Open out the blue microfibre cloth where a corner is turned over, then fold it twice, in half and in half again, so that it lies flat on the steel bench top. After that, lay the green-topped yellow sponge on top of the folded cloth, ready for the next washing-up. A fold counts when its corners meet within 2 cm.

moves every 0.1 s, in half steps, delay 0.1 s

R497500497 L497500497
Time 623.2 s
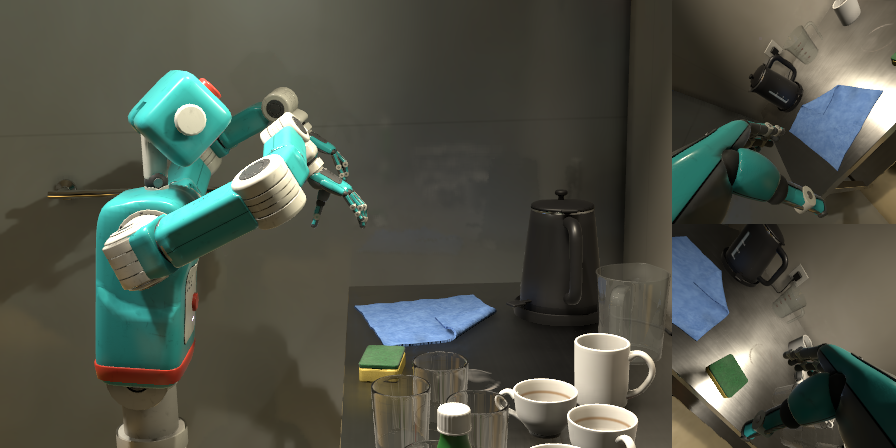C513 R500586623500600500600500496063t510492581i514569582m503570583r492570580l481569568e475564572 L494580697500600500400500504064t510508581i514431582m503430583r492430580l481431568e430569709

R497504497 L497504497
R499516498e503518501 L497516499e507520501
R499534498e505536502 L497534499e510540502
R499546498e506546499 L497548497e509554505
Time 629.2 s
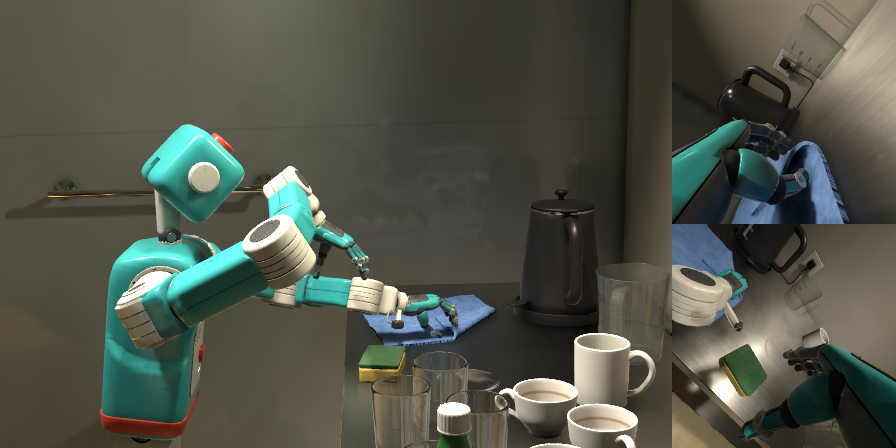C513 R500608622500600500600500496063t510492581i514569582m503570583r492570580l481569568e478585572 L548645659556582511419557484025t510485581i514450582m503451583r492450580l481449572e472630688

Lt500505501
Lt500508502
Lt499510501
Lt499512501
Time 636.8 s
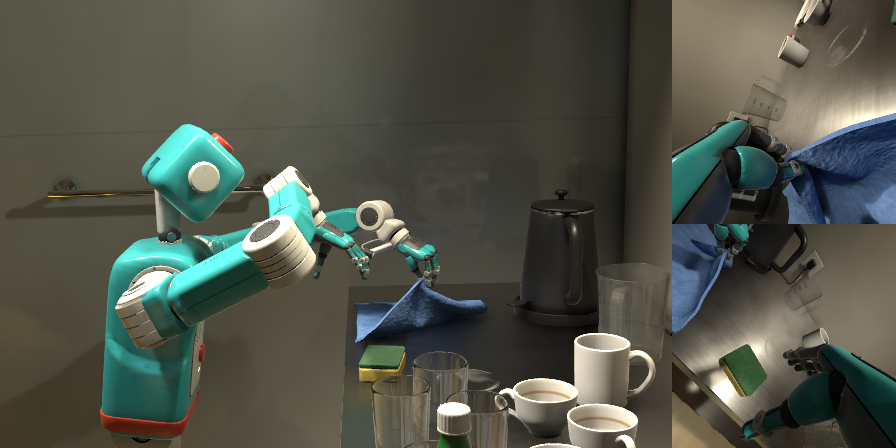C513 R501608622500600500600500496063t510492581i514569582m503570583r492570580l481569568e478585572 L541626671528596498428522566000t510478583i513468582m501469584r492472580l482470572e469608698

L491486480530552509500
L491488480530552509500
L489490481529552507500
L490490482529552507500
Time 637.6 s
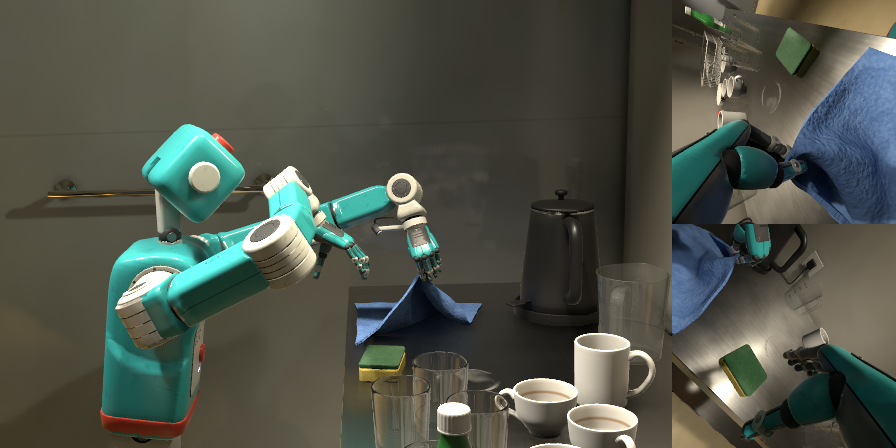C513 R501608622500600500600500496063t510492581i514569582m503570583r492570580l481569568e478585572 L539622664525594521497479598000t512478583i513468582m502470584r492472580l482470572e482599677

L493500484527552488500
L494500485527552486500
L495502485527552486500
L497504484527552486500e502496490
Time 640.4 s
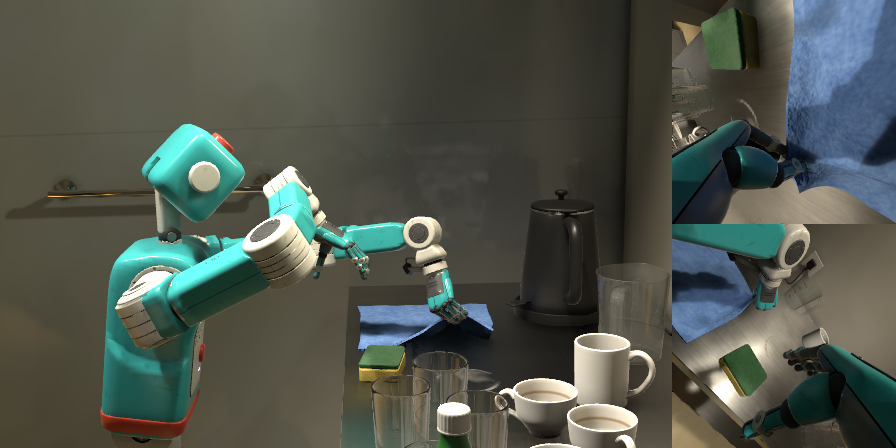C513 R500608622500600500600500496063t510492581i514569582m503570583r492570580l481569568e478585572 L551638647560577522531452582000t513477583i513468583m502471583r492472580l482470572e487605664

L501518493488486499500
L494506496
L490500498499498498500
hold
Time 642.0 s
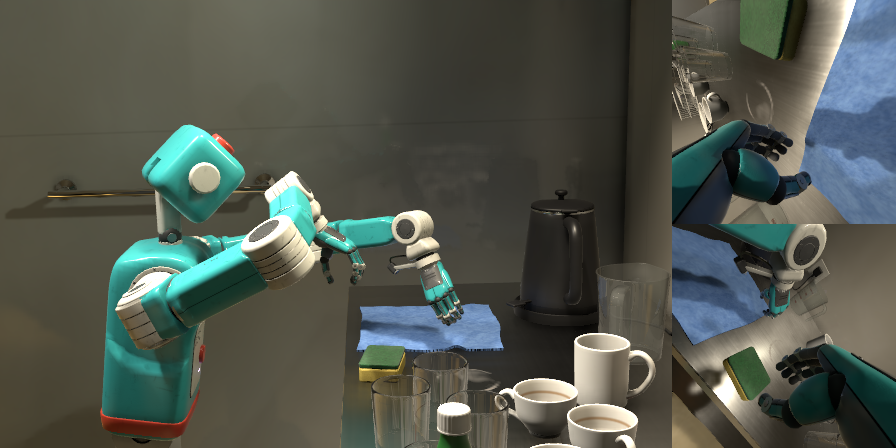C513 R501610624500600500600500505024t510516581i514549582m503550582r492550580l482551572e477585571 L546633647549582530504464593027t510488582i514451583m503451583r491450580l482449572e485605672

R509530531502482499500 L457498567476446504500
R511532535502482499500i500501500 L458504573474446505500
R508532534501482497500 L456504574474446505500
R508532534501482497500 L455504572476446504500
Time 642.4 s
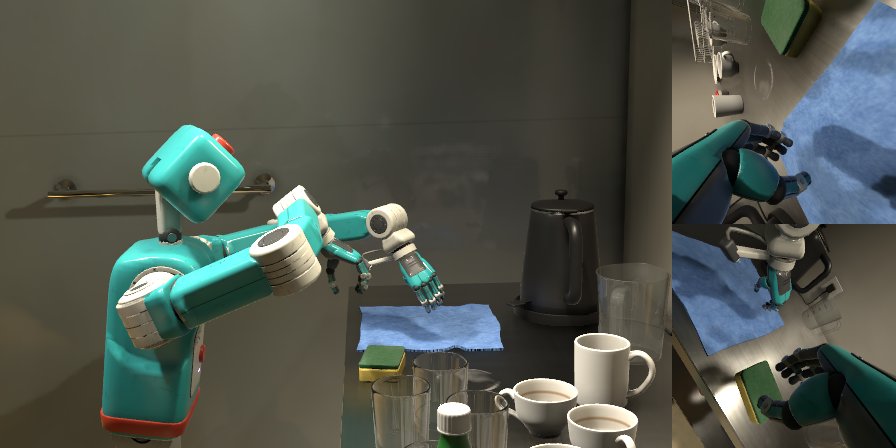C513 R504617631501600501598499518027t510512582i514549583m503550583r492550580l482551572e480589573 L538633662534589530467482592027t510488582i514451583m503451583r491450580l482449572e476606690

R508532534501482497500 L457504571476444504500
R509532531501482497500 L458504573476444504500
R509530531501482497500 L458504573476446504500
R508530534501482497500 L458504573476446504500
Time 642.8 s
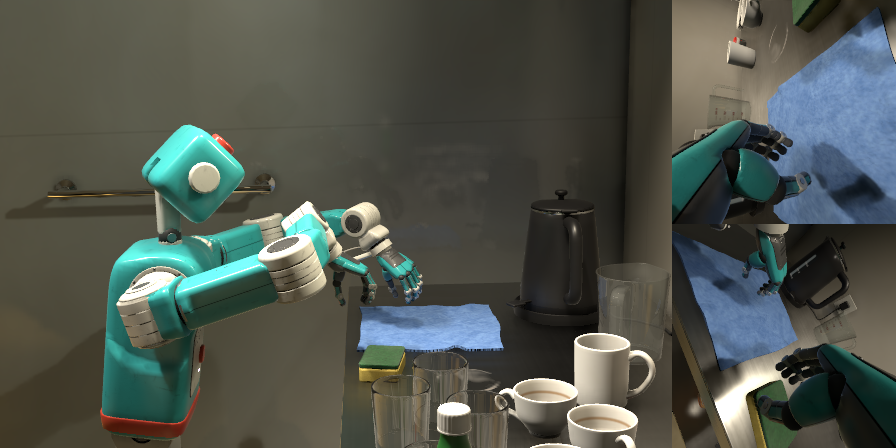C513 R506624638503600501595497531028t510512582i514549583m503550583r492550580l482551572e482593578 L528634678519595524432496573027t510488582i514451583m503451583r491450580l482449572e464608702

R508532534501482497500 L458504573476446504500
R510532533501482497500 L457504571476446504500
R510532533502482499500 L457504571476446504500
R510532533502482499500 L456504574476446504500
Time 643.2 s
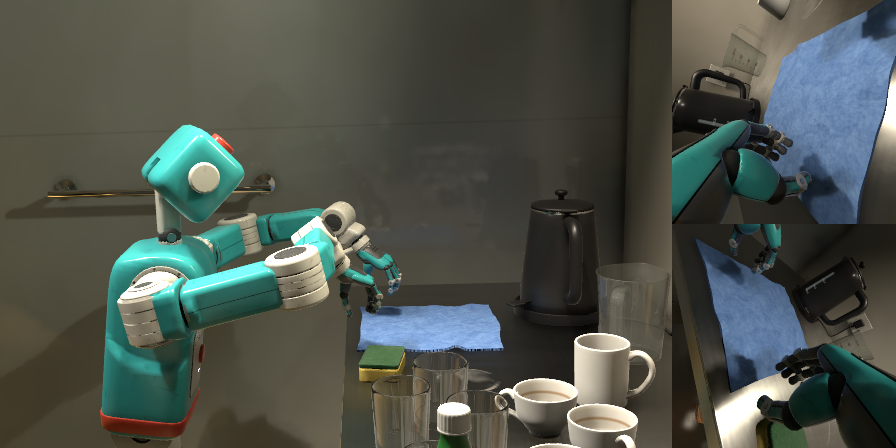C513 R509631646504600502590496544028t510512582i514549583m503550583r492550580l482551572e483598583 L520635694509599511408504540027t510488582i514451583m503451583r491450580l482449572e450609709

R508528529501482497500 L458504569477448503500
R503516516 L475502542486468502500
R500506504 L490498513
R499500498500500500500
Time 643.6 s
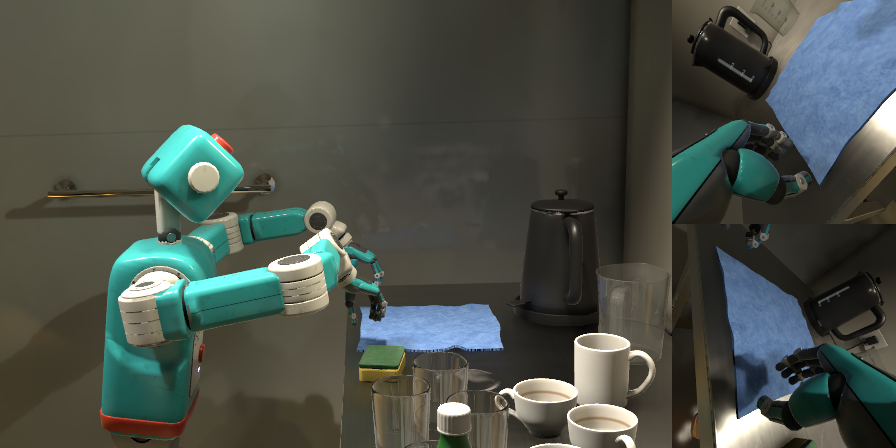C513 R511636652505600503585495553028t510512582i514549583m503550583r492550580l482551572e484602587 L513636706505600499401505511027t510488582i514451583m503451583r491450580l482449572e440609711

hold
R497498497
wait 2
R496498495 L498498496
L500498496
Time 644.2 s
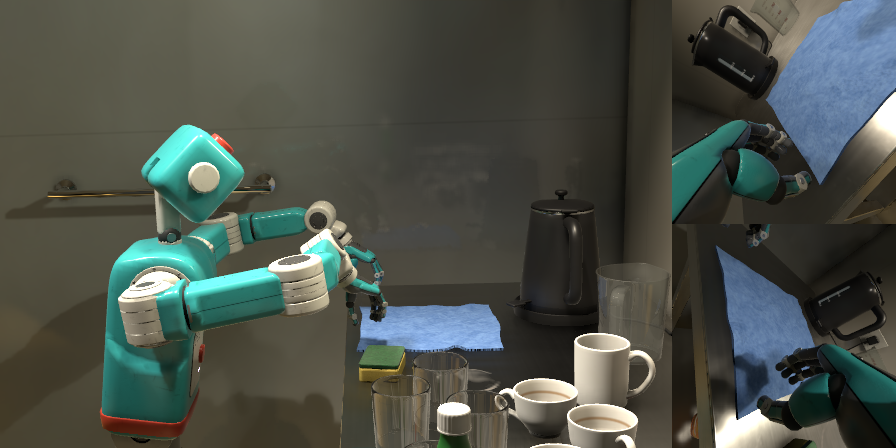C513 R511636652504600503585495553028t510512582i514549583m503550583r492550580l482551572e484602587 L513636706505600499401505511027t510488582i514451583m503451583r491450580l482449572e440609711

R496498495
hold
hold
hold
R499512498 L503512497
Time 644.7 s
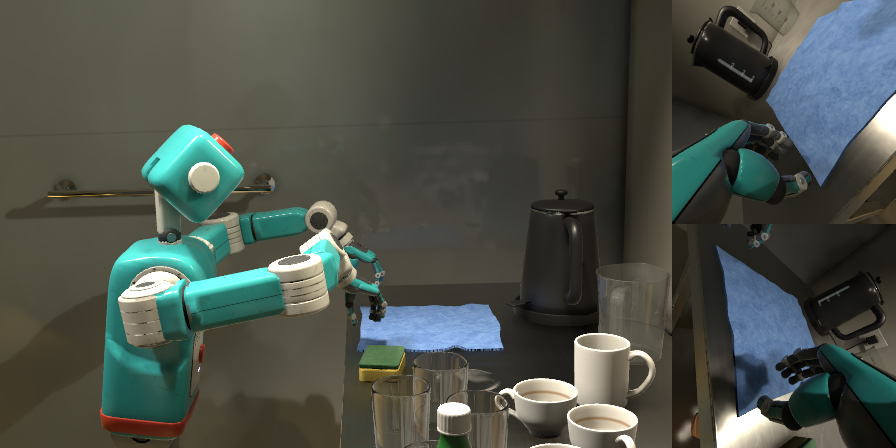C513 R511636651504600503585495553028t510512582i514549583m503550583r492550580l482551572e484602587 L514636706505600499401505511027t510488582i514451583m503451583r491450580l482449572e441609711

R503526497 L507526497
R507532495 L509532496
R506532493 L509532496
R502528495 L505528496
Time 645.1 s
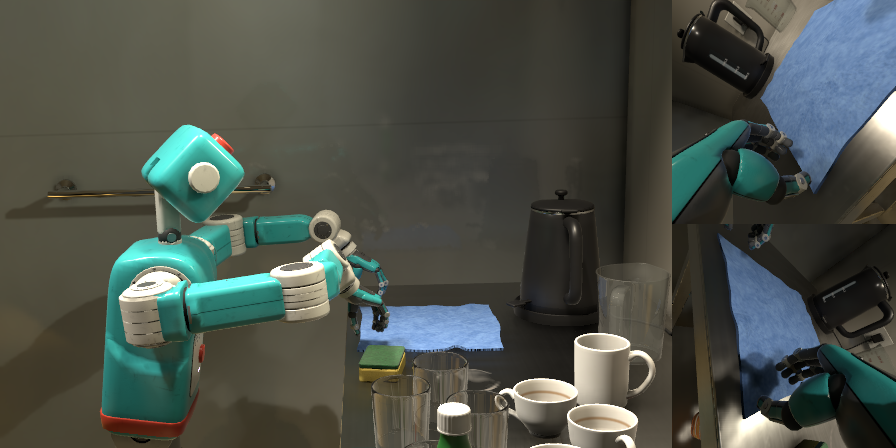C513 R512642651504600503585495553028t510512582i514549583m503550583r492550580l482551572e484605587 L516642705505600499401505511027t510488582i514451583m503451583r491450580l482449572e442609711

R498524496 L500522496
R497520497 L498518496
R497516499 L499514498
R497508499 L499508498
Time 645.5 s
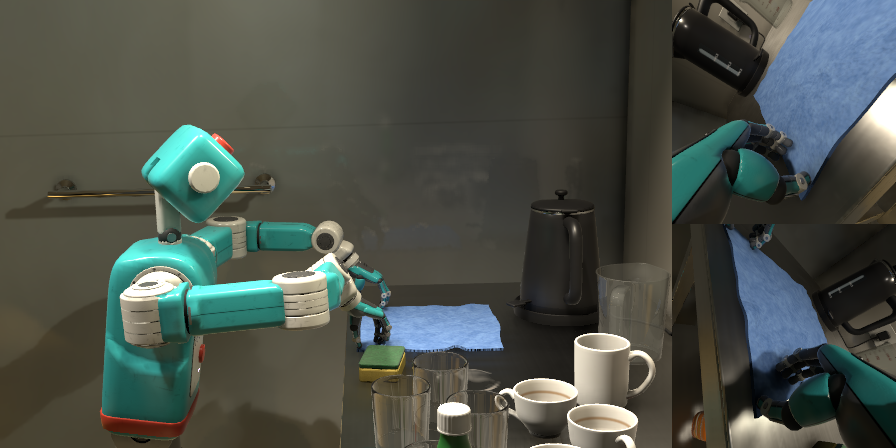C513 R512647650504600503585495553028t510512582i514549583m503550583r492550580l482551572e484608587 L516647705505600499401505511027t510488582i514451583m503451583r491450580l482449572e443610711

Rt500500501
L499504498500498500500
Rm500499500
R499504498t501499501 Lm500499500
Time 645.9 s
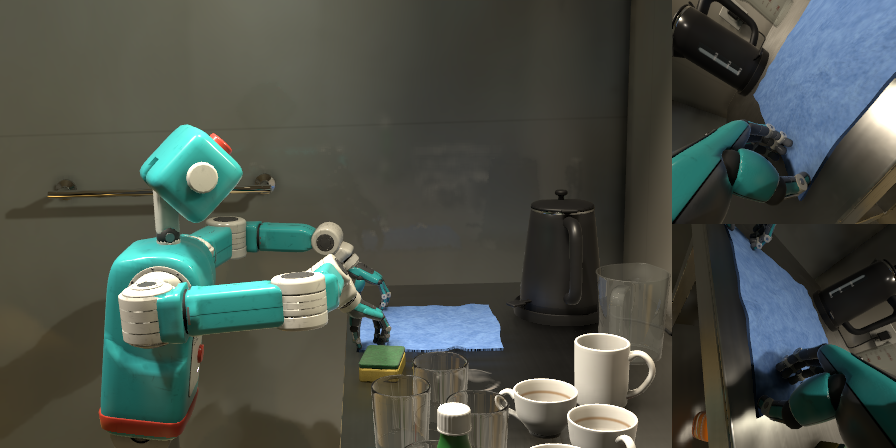C513 R512647650504600503585495553027t509513582i514550583m503550583r492550580l482551572e484608587 L516647705505600499401506510027t509488582i514451583m503451583r491450580l482449572e443611711

Rt501504500i500495500m500495500r500495500l500495500 Lt501495500i500505500m500505500r500505500l500506500
R502504499t500505500m500495500 L499504498
Rm500495500r500495500 L502504499i500505500r500505500l500506500
R503504501t500505500i500495500m500495500r500495500l500495500 L504504498t500496500i500506500m500505500r500505500l500505500
R503504501t501505500i500495500m500495500r500495500l500495500e500514504 L504504498t500496500i500505500m500505500r500505500l500505500
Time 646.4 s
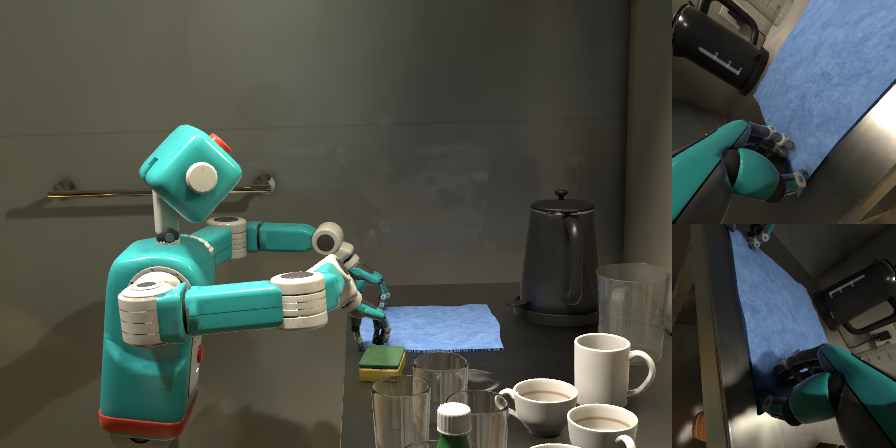C513 R512647651504600503585495553020t509515582i514545583m503545583r492545580l482546572e484608587 L517647705505600499401505510020t510485582i514455583m503455582r492455580l482454572e444611711

R503504501i500495500m500495500r500495500l500494500e500518504 L504504498i500506500r500505500
R503504501t501504500i500495500m500495500r500494500l500494500e499514503 L503504497t500496500i500506499m500505500r500505500l500504500
R503504501t500504500i500495500m500495500r500495500l500494500 L501504497t500496500i500506499m500505500r500505500l500504500
Rt500504500i500495500m500495500r500494500l501494500 L501504497i500506499r500505500l500504500
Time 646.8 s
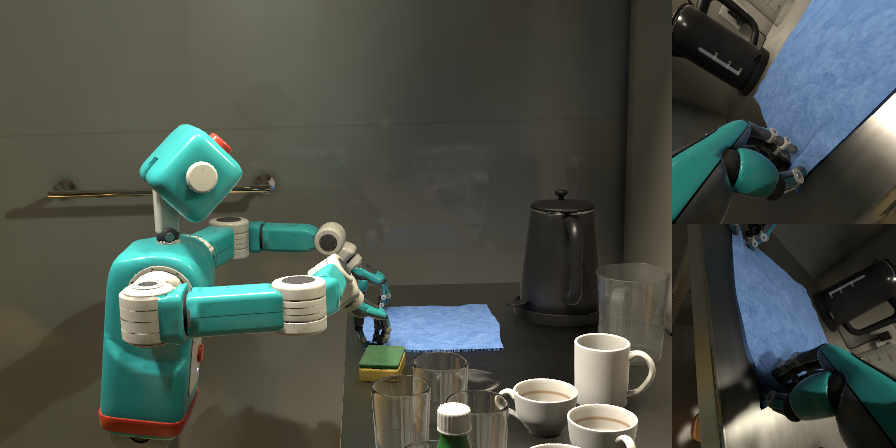C513 R514647651504600503585495553010t510520582i514540583m503540583r492539581l481540572e484610588 L518647705505600499401506510011t509482582i514461583m503460582r491461580l482459572e445611711

R500504500t500505500i500494500m500495500r500494500l501494500 L502504499t501496500m500505500r500506500l500504500
R503504501t500505500i500494499m500494500r500494500l501494500 L504504498t501495500i499505500m500505500r500506500l500504500
Rt501506500i500494499m500494500r500494499 Lt500499500i499505499m500505500r500506500l500504500
R499504498t501502499i500494498m500493499 Li500505499m500506500l500504500
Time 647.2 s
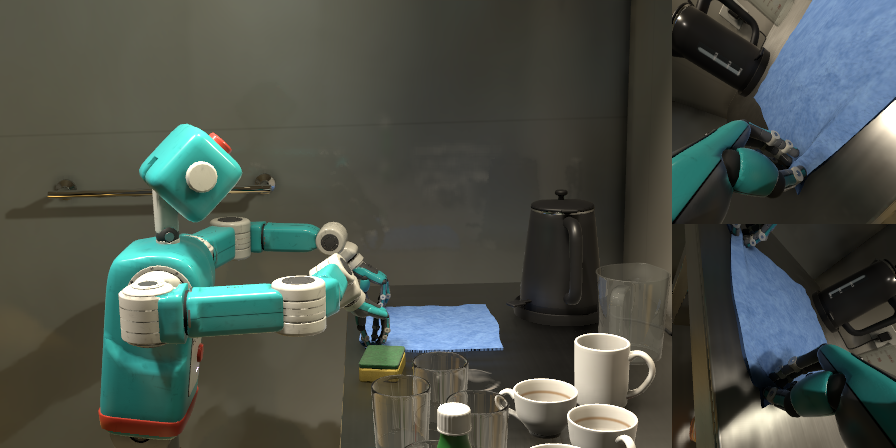C513 R514647652505600503585495553004t509521583i514535583m503536583r492533581l482533573e484610589 L519647705505600499401506510007t509482582i514465583m503465583r491467581l482464572e446611710

Rt501507498i500497499m500497498 Li500505498m500506499l501504500
Rt501513496i499494498m500495497 Lt501491498i500503499m500502498
Rt502519494i498492497m501495497 Lt502484496i499504498m501502498l501502500
Rt502521493i498490496m501494497 Lt502480494i499506497m501503497
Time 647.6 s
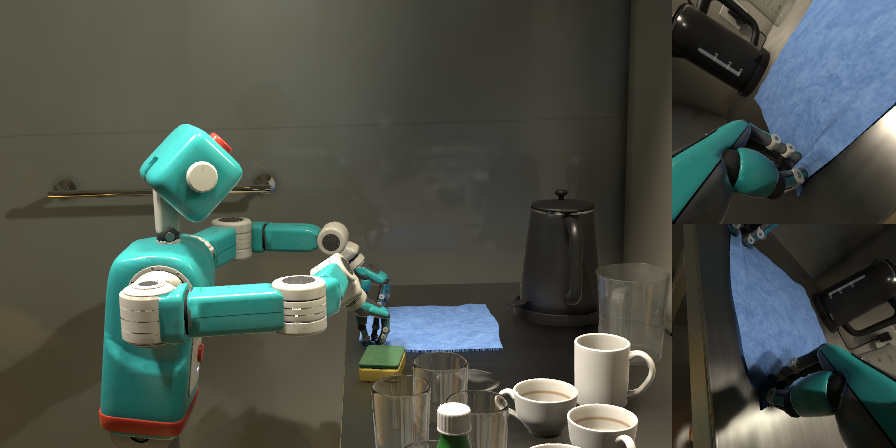C513 R514647652504600503585495553003t509521583i515534583m502534583r491529580l482530572e484610589 L519647705506600499401506510005t509483583i514469582m502468583r491471581l482469572e446611710

hold
hold
R497484497 L495484498
R490464498 L488464499
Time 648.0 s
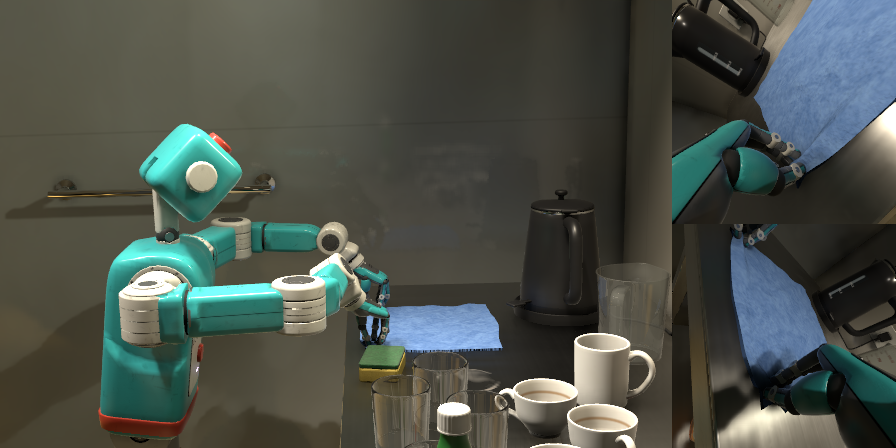C513 R514647652505600503585495553002t509522583i511533583m503534584r491529580l482530572e484610589 L519647705505600499401506510002t511479582i515468582m503468582r491471581l483470572e446611710

R478448501502498499500 L476448500
R466440502 L463440501
R461438502501498497500 L458438503500498500500t501484494
R462440503501498497500e493456503 L458440503
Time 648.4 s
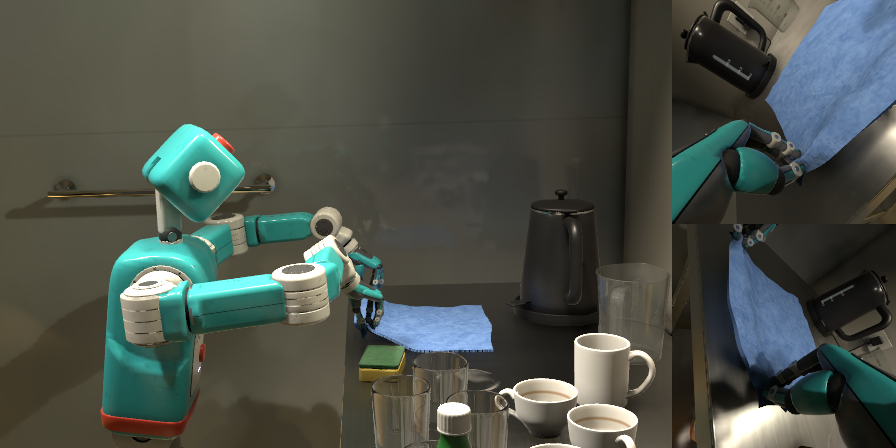C513 R511637653504600503584494553002t509522583i511533583m503534584r491529580l482530572e484605588 L515638706505600499401505510002t511479582i515467583m503467582r491471581l483470572e442609711

R464442503e490450502 L460440502500498500500
R466446502502498499500e487448506 L462444503
R478466501e491468504 L475464502
R491488500e495486504
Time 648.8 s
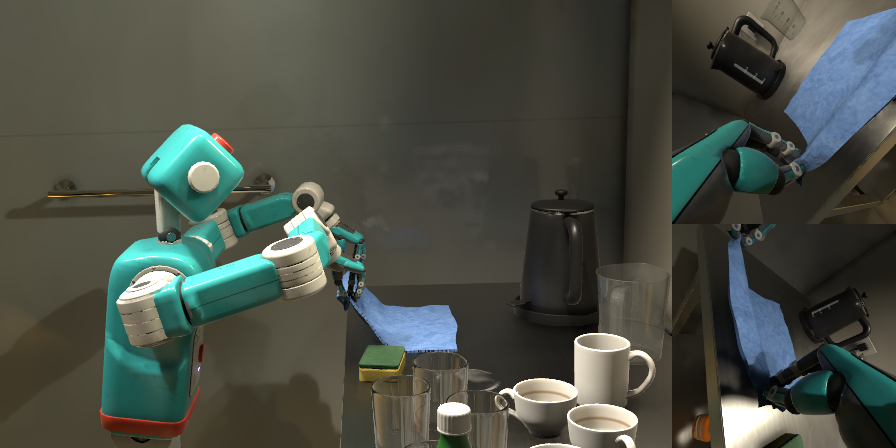C513 R504625654506600504584493554002t509522583i511533583m503534584r491529580l482530572e482594588 L507625707505600499401505509002t511479582i515467583m503467582r491471581l483470572e436607712

Re500500504
hold
hold
hold
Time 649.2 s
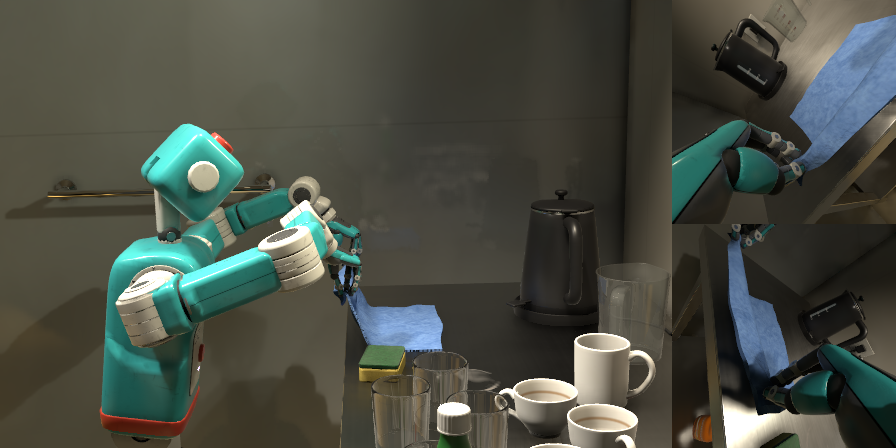C513 R503624654506600505584493554002t509522583i511533583m503534584r491529580l482530572e481592588 L506624707505600499401505509002t511479582i515467583m503467582r491471581l483470572e436607712

hold
R525508491 L523506492
R551516486 L549516487501500502500
R563520485498502501500 L561520484502502504500
R563520485 L559520485
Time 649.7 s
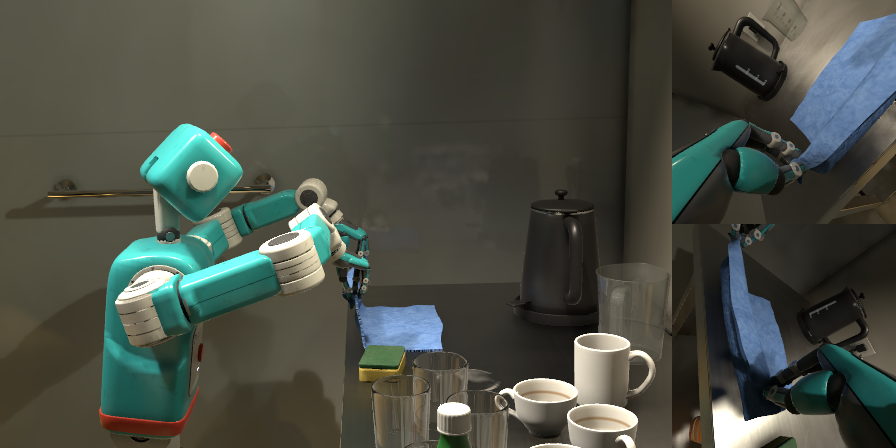C513 R508625653506600505584493554002t509522583i511533583m503534584r491529580l482530572e482594588 L511625706505600499400505509002t511479582i515467583m503467582r491471581l483470572e441607711

R555522487 L553522487501500502500
R549524487500500500500 L547524488501500502500
R543530488 L539528489
R537534490 L535532489501500502500
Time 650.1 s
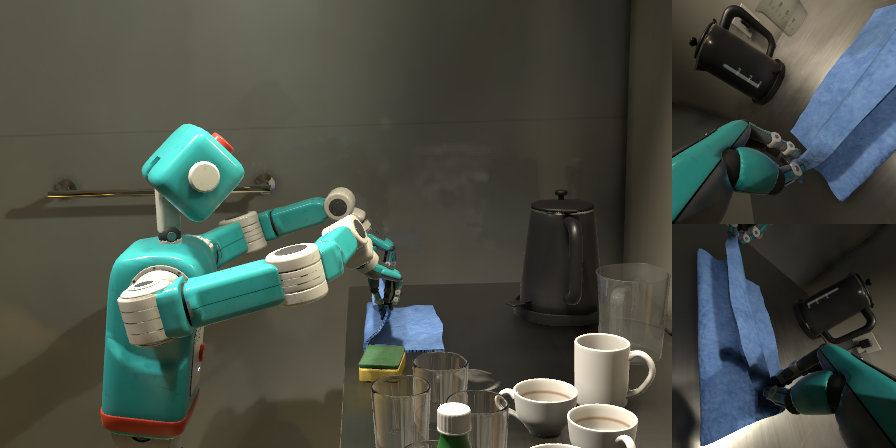C513 R522630650505600503584494554002t509522583i511533583m503534584r491529580l482530572e483599589 L523631704502600500400502509002t511479582i515467583m503467582r491471581l483470572e453609708

R534534492500502500500 L533534490
R531534491 L531534491501502502500
R531534491 L529534492
R529532492 L526532491
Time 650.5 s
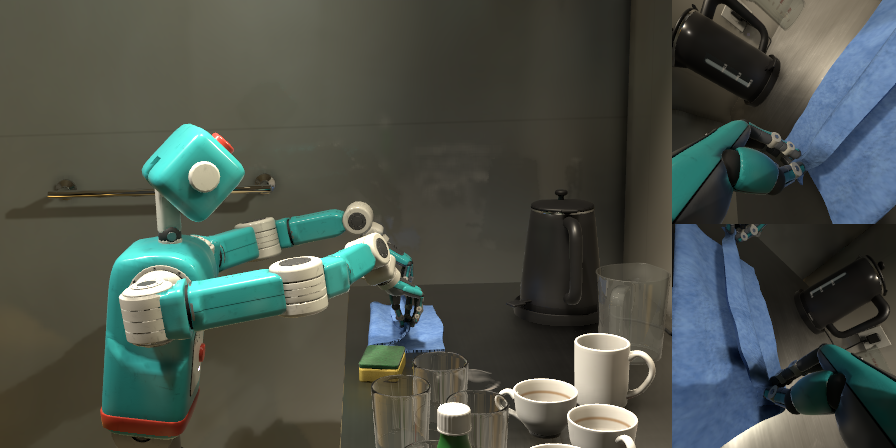C513 R530638649504600503585495553002t509522583i511533583m503534584r491529580l482530572e483604592 L531638702501600500401501510002t511479582i515467583m503467582r491471581l483470572e460611704

R515520494 L516518493500500500500
R502506495 L503506497
hold
hold
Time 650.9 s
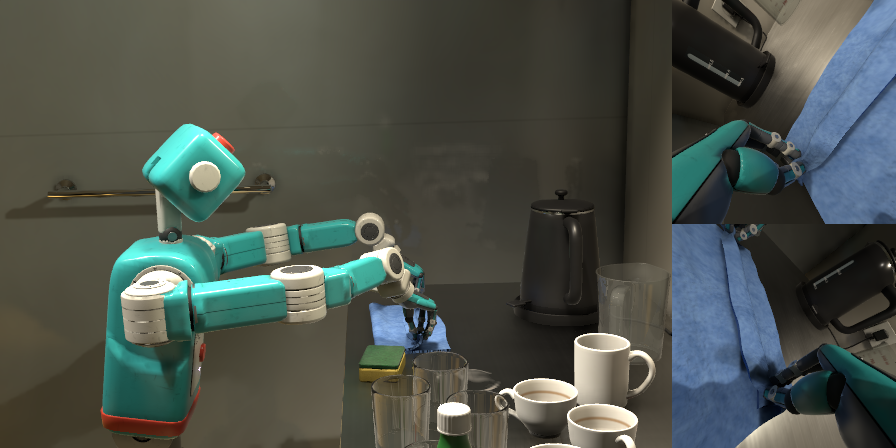C513 R535643648504600503584495553002t509522583i511533583m503534584r491529580l482530572e483608596 L536643701500600500401500510002t511479582i515467583m503467582r491471581l483470572e464612702

hold
hold
R492498497
R491498495
hold
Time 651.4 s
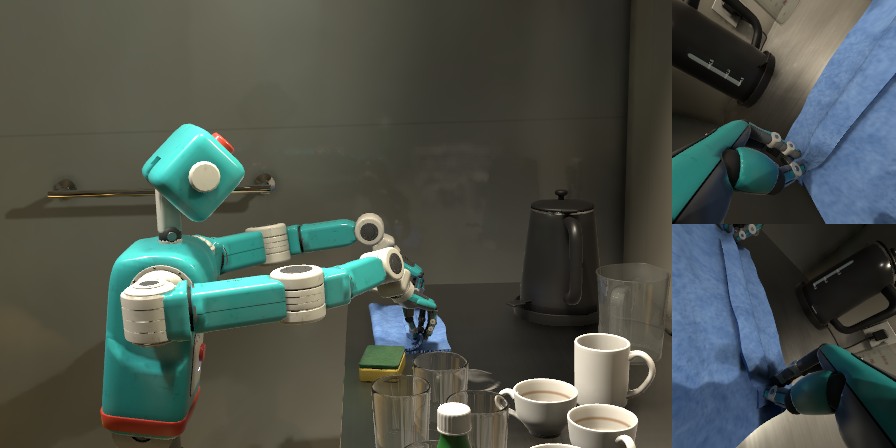C513 R535643648505600503584494553002t509522583i511533583m503534584r491529580l482530572e483608596 L536643701500600500401500510002t511479582i515467583m503467582r491471581l483470572e464612702

hold
hold
R504500498503496497500 L494498496
R512500497505494491500
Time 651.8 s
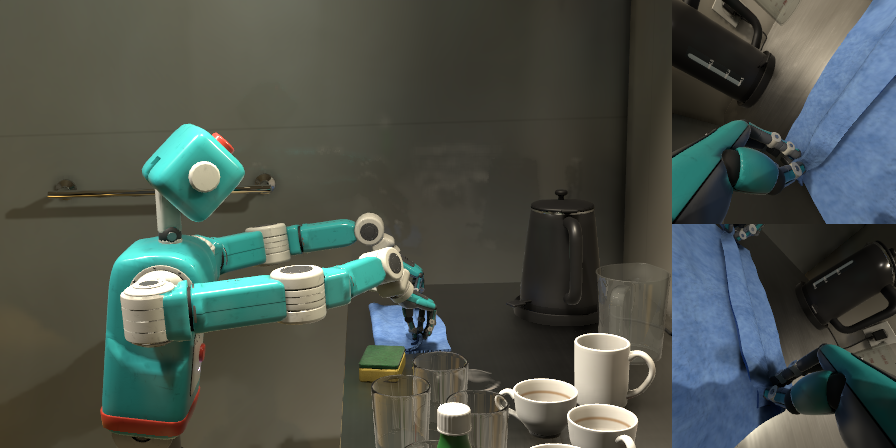C513 R535643648505600503584494553002t509522583i511533583m503534584r491529580l482530572e483608595 L536643701500600500401500510002t511479582i515467583m503467582r491471581l483470572e464612702

R507498497503496492500 L495498498
R500498496503498497500
hold
hold
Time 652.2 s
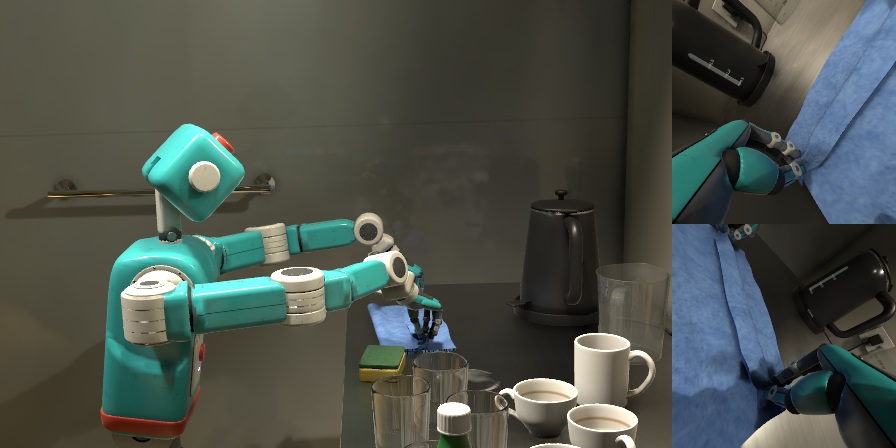C513 R537643648509599506582489556002t509522583i511533583m503534584r491529580l482530572e483609596 L535643701500600500401500510002t511479582i515467583m503467582r491471581l483470572e464612702

hold
hold
L494498496
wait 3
Rt502517493i502492497m500495497r500501500l499501500 Lt500486495i498506498m500502499r500498500l499498501
Rt501506497i502501500m500504499r499508501l497509501 Lt500496498i499497500m499494500r498490501l497491502
Rt501493499i502514501m500513499r500518501l498517501 Lt499507500i499486501m499485501r499481501l498483501
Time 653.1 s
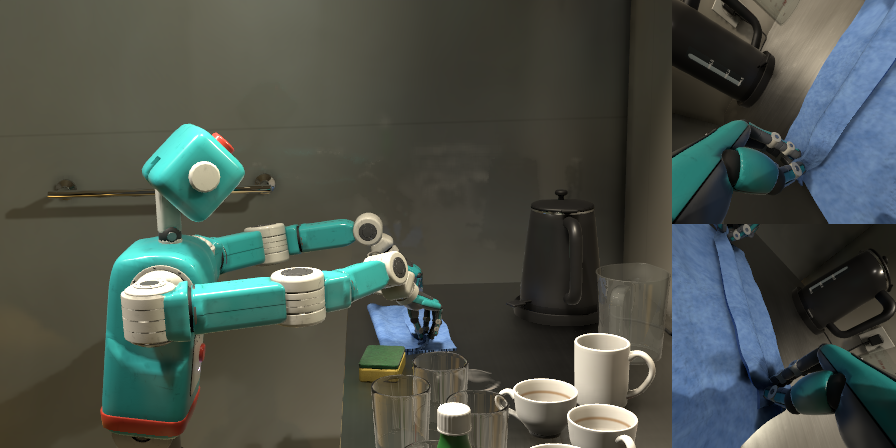C513 R537643648509599506582489556002t509522583i512533583m503534584r491530580l482530572e483609596 L535643701500600500401500510002t511479582i515467583m503467582r491471581l482469572e463612702

Rt500489499i500516500m500516499r501519500l500520500 Lt499511500i500482500m500483500r500482500l500481499
Rt500487499i500519498m500514499r501512499 Lt500513501i499481499m500486500r501489499l501485499
Rt500492500i500510499m500507500r501508499 Lt500507500i499491498m500493499r502493499l501493499
Rt500497500i500504500m500502500l501503499 Li499498499m500498500l501497499
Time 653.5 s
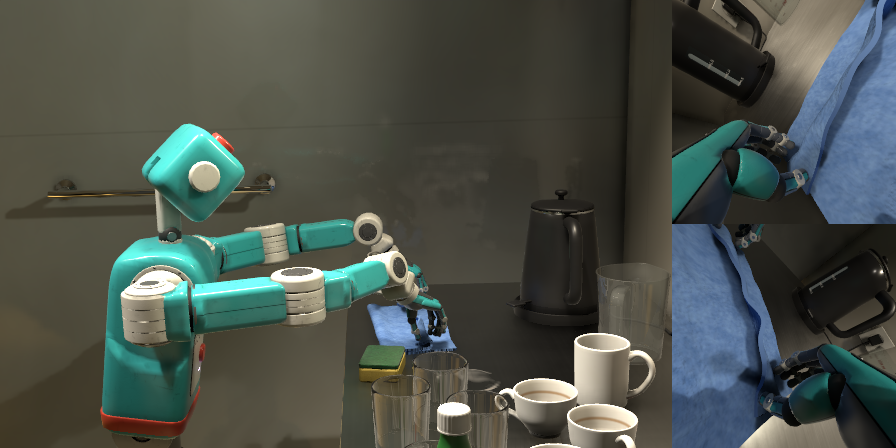C513 R537643648509599506582489556025t510513582i513547583m503549583r492548581l481550573e483609596 L535643701500600500401500510026t510487582i514451583m503451583r491453581l481450573e463612702

Li500501500
hold
R494500496
L497500497
hold
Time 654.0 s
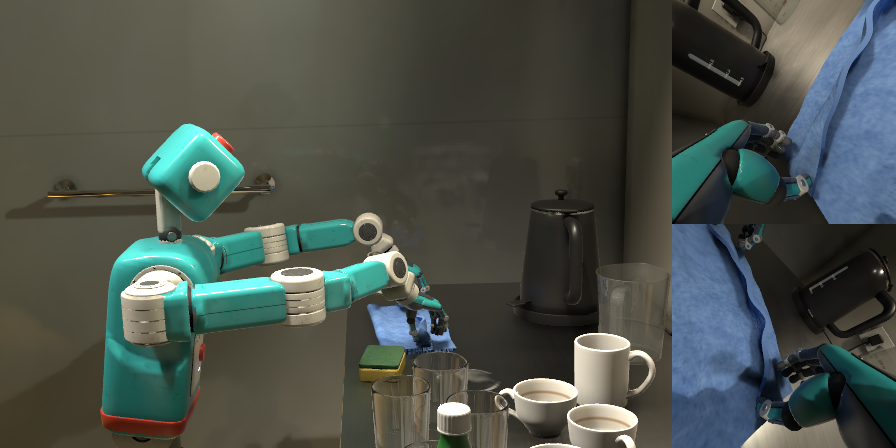C513 R537643648509599506582489556032t510510582i513551583m503552583r492552580l482552572e483609596 L535643701500600500401500510031t510489582i514449583m502449583r492449581l482447572e463612702

R503498492504500494500 L507498497
R521496484512500482500 L526498500
R534494478519500474500 L539498500
R539494474520500471500 L541498499
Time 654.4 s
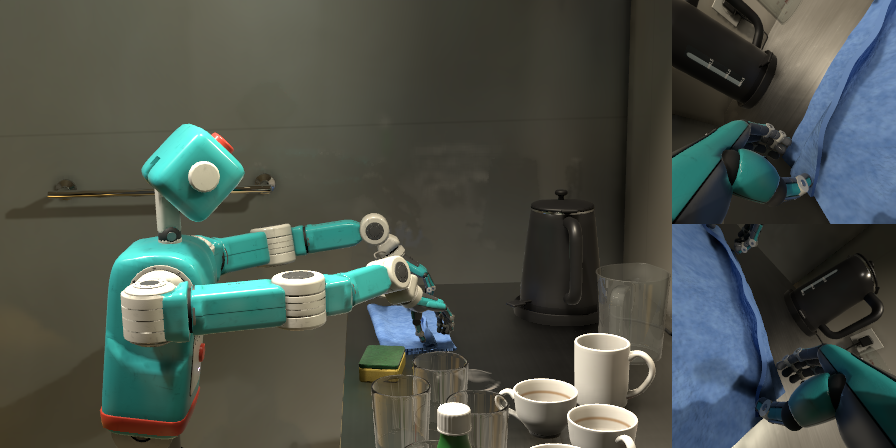C513 R541643646517598512581479555031t510510582i513551583m503551583r492552580l482552572e483610594 L539643702500600500401500510031t510490582i514449583m502449583r492449581l482447572e467612700

R529480481515500478500 L530484498
R511460491508500488500 L514458496
R490448493501502497500 L499444492500494500500
R469448485498504505500 L489448485500486500500
